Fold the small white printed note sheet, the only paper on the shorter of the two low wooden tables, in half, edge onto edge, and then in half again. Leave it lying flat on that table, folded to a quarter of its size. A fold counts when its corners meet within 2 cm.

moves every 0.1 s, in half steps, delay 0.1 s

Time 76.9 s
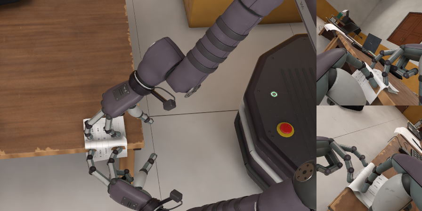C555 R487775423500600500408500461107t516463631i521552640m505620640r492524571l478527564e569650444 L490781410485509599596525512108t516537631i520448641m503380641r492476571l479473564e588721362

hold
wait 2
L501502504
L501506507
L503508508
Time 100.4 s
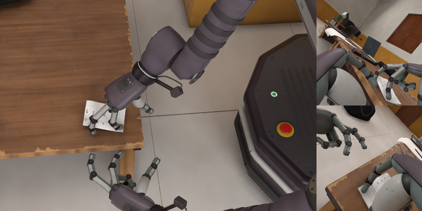C555 R489775429495600498415495448108t516463631i521551640m504620641r492524571l478527564e564646451 L491773402486509599596525512109t516537631i521447641m504380640r492476571l479473564e591715353

R504490501
R504478501
R499470501500500500500
R482468499
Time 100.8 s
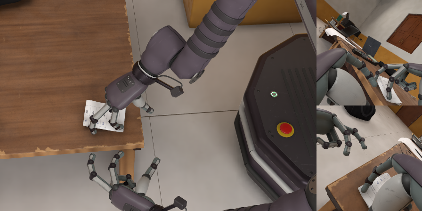C555 R489774429495600499415495448108t516463631i521552641m504620641r492524571l478527564e564645451 L491773402486509599596525512109t516537631i521447641m504380640r492476571l479473564e591715354

R465476499
R452490498
R453504499
R467518499
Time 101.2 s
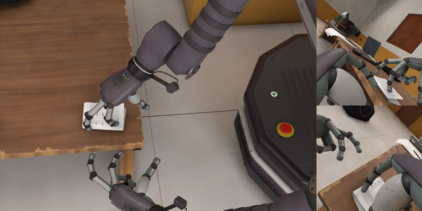C555 R485771429495600499415495448108t516463631i521553641m504620641r492524571l478527564e563643454 L491773402486509599596525512109t516537631i521447641m504380640r492476571l479473564e591715354

R482526502
R493528501
R497524503
hold
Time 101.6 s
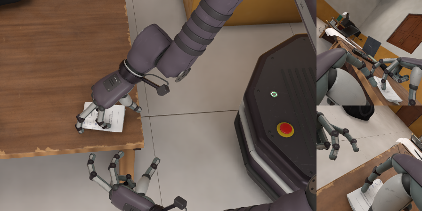C555 R481774428495600499415495448108t516463631i521552641m504620641r492524571l478527564e560648455 L491773402486509599596525512109t516537631i521447641m504380640r492476571l479473564e591715353

hold
R503500503
R503490503
R503478503
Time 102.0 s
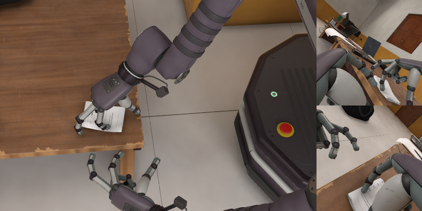C555 R480775428494600498415494448107t516463631i521551640m504620641r492524571l478527564e560649455 L491773402486509599596525512109t516537631i521447641m504380640r492476571l479473564e591715354

R504466501
R511454506501510499500
R523446511501518496500
R533448518501526493500
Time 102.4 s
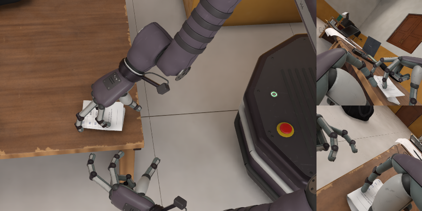C555 R481771429495600499414495448108t516463631i521553641m504620641r492524571l478527564e561646455 L491773402486509599596525512109t516537631i521447641m504380640r492476571l479473564e591715354

R536454521501526490500
R526468517
R516480510
R507490504501504499500
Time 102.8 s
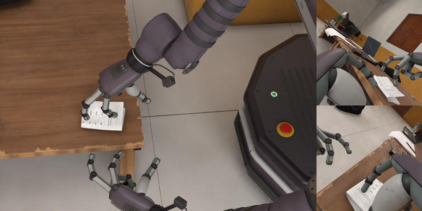C555 R486764431499600500408499460108t516463631i521553641m504620641r492524571l478527564e567639452 L491773402486509599596525512109t516537631i521447641m504380640r492476571l479473564e591715354

hold
hold
hold
R494520506500514497500 L499498501
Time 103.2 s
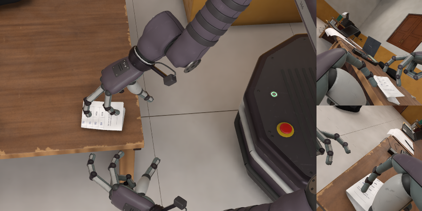C555 R487763432499600500408500461108t516463631i521553641m504620641r492524571l478527564e568638451 L491773402486509599596525512109t516537631i521447641m504380640r492476571l479473564e591715354

R489540509499526496500
R487552507499528496500 L497500503
R490550507500524497500 L499500501
R494540503 L499502501
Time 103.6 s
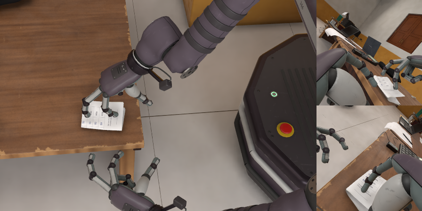C555 R485768433501600500404501470108t516463631i521553641m504620641r492524571l478527564e568643448 L491773402486509599596525512109t516537631i521447641m504380640r492476571l479473564e590715354

R497534503 L499502499
R501526501 L499504499
R501520501
R503514497 L499504501
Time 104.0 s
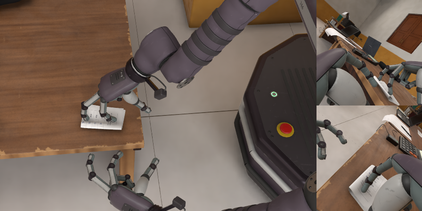C555 R485774433502600500403502476108t516463631i521553641m504620641r492524571l478527564e569650445 L491774402486509599596525512109t516537631i521447641m504380640r492476571l479473564e590715355

R503508489500496500500 L499504501
R505508474500492500500 L499504501
R510506459501488499500 L499504501
R512506448501486499500 L499502501
